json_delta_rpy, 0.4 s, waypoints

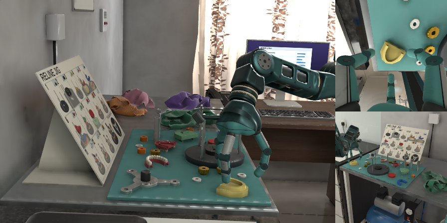R 547 74 63, 0 0 -100, -76 -65 0, 84, tips 0 -51 153, 43 25 153, -44 25 153. Base. Camera 984 862 400, -32 -92 -23, -95 32 3

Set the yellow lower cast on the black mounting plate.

{"arm": {"position": {"x": 1.7, "y": -2.3, "z": -40.4}, "rotation": {"roll": 0.0, "pitch": -0.1, "yaw": 1.1}, "thumb": {"thumb_x": 0.0, "thumb_y": 0.4, "thumb_z": 0.2}, "index": {"index_x": 0.2, "index_y": 0.2, "index_z": 0.0}, "middle": {"middle_x": 0.2, "middle_y": 0.0, "middle_z": 0.1}}}
